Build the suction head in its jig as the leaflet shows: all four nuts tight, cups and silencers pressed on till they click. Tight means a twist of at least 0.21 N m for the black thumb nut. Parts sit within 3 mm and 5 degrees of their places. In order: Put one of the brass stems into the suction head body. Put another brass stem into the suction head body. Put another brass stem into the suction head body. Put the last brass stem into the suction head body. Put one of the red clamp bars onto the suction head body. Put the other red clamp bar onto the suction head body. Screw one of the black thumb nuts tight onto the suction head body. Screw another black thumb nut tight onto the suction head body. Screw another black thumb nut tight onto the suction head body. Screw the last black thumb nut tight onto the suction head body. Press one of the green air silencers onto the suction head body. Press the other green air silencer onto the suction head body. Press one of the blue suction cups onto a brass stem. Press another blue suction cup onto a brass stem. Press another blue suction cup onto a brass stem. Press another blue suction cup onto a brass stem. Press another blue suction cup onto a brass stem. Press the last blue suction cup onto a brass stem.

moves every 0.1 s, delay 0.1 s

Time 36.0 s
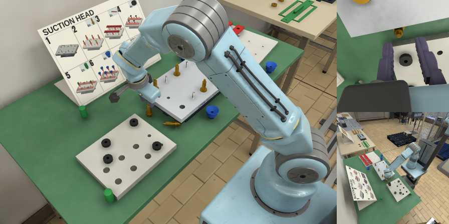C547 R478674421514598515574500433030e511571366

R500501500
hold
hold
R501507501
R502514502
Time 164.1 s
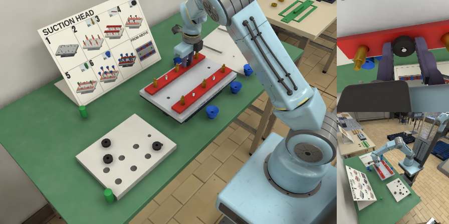C547 R518670471499600500437499423029e532574404

R502501498500523499500
R501501498500517500500
hold
R500501500500501500500
hold
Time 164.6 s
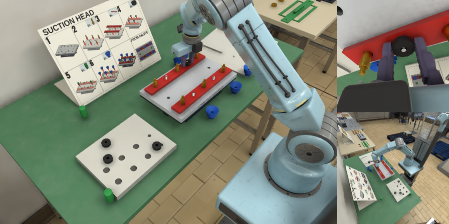C547 R519670470500600500421500438028e530575402

R501501500500502500500
R501501499499513500500
R502501498499521500500
R501501499500515500500
R501501500500507500500e500500500
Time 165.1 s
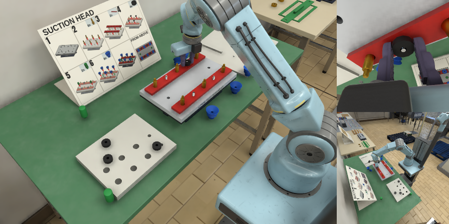C547 R519670470499600500414499449027e528576401

R501501500
hold
R501501500500504500500
R501501499500514500500
R502501498500522499500
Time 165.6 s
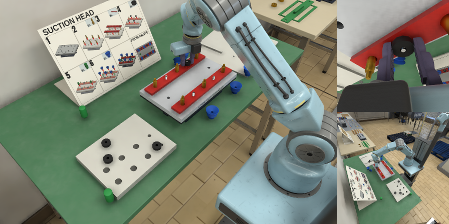C547 R519670470499600500410499457027e528576401

R501501499500517499500
hold
R501501500500503500500
hold
hold
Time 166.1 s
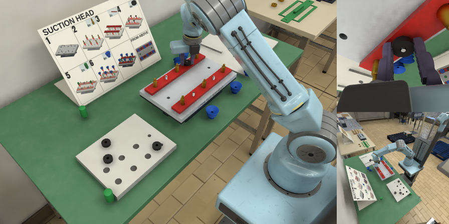C547 R519670469500600500403500477027e526577399

R501501500500502500514
R501501500500502500511
hold
hold
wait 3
R501495500500500500505
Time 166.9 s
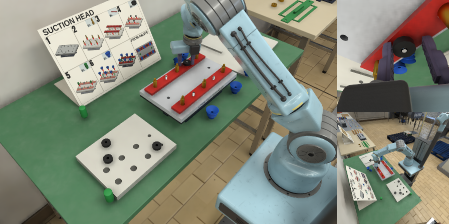C547 R520671469500600500402500479038e526577399

R502489500500500500503
R502480500
R500475498500497500500
R496477490500481500500
R492484478500464500500
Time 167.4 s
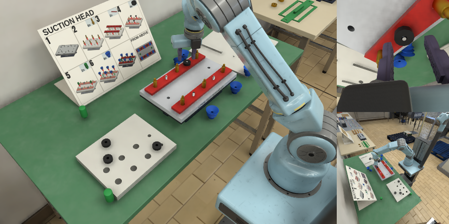C547 R520663469499600500403500477041e528574396

R488492465500457500500
R484497456500457499500
R482499452500456499500
R482500452500454500504
R483500453500453500500
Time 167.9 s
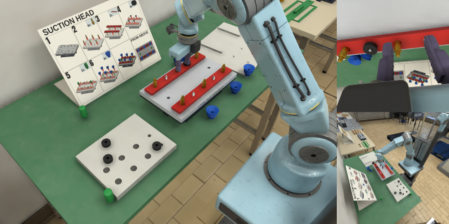C547 R513658449500600500446500416041e537562385

R482500453500453500500
R482500452500453500497
R483500453500454500500
R483499453500454500500
R483500453500454500500
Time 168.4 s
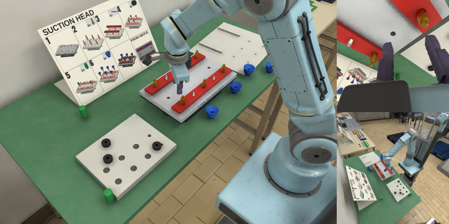C547 R504658423500600501532501405042e546555376

R482500453500454500500
R482500453500453500500
R483500453500454499500
R483501454500454499504
R483503457500454500500
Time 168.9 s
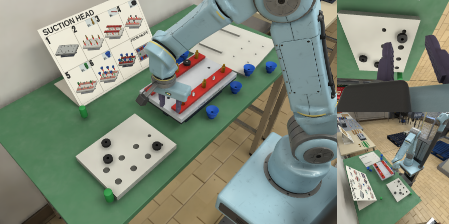C547 R494658397500600501594500465042e549553370

R486508461500453500500
R490519471500454500497
R492530481499454500500
R496540491499454500500
R499544497500457500500
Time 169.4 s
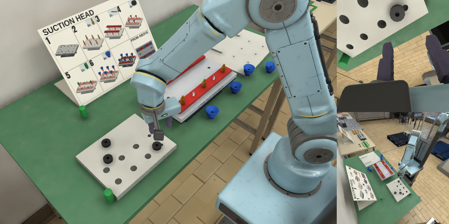C547 R488666379500600500586500551043e543556369

R500537500500470500500
R500526500500484500500
R500513500
R500504500
hold
